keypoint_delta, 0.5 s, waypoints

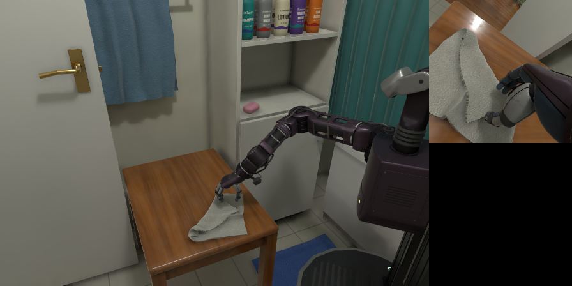R 40 742 891, -1 100 0, -100 -1 2, 42, tips 13 12 104, 18 67 106, 3 67 105, -11 67 102, -23 69 92. Camera 1299, -1 49 87, 100 2 0

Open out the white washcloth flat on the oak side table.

R493539493498500495498499502t500500500i500500500m500499500r500500500
